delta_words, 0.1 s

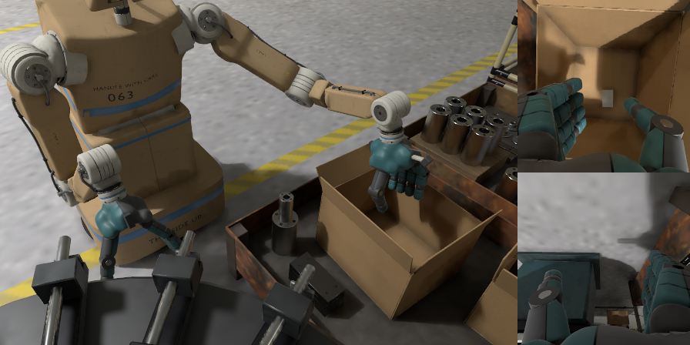R -279 799 571, 28 88 -37, 80 0 60, 156, tips 0 -96 181, 43 93 184, 14 93 184, -14 93 184, -43 93 184. L 386 784 795, 20 96 -20, -79 4 -61, 76, tips 0 52 180, 43 -49 184, 14 -49 184, -14 -49 184, -43 -49 184. Camera 1167, 0 66 75, 100 0 0

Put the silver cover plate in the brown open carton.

R right 0 L right 3 up 24 near 2 tipnear 3 tipright 1 open 1t500500500i500500500m500500500r500500500l500500500
